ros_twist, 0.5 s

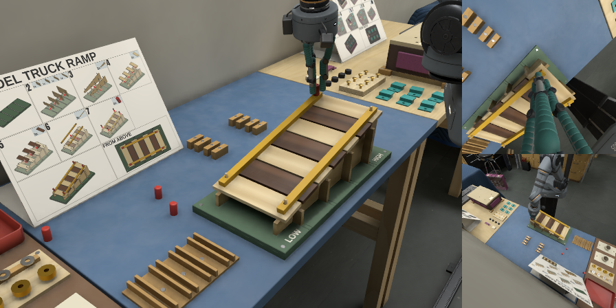R 435 -114 150, -8 -18 -98, -35 -91 20, 14. Base. Camera 282 962 572, 28 -82 -50, -94 -33 0

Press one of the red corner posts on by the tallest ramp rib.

twist: {linear: {x: 0.000, y: 0.002, z: 0.001}, angular: {x: 0.00, y: 0.00, z: 0.00}}
gripper: {position: 0.000}
cmd_vel: {linear: {x: 0.000, y: 0.000}, angular: {z: 0.000}}
